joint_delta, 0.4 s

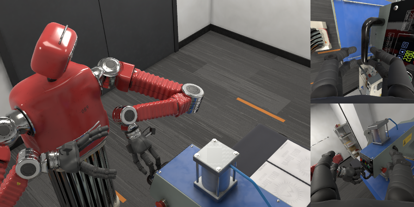R joints 46 47 -20 141 75 -54 128, 410 -65 1436, 48 87 -15, 78 -50 -37, 126, tips 18 -74 147, 18 74 147, -18 74 147, -18 -74 147. L joints 69 36 -71 142 -127 111 92, 386 114 1183, 49 0 -87, 87 0 49, 31, tips 19 26 146, 18 -21 146, -18 -21 146, -18 24 146. Torso joints 630. Camera 1141 -481 2280, -59 51 -63, 70 71 -8

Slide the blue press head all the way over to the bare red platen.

R501500500501500499501500 L675379420499700483707532t500515501i500481500m500480500r500516501
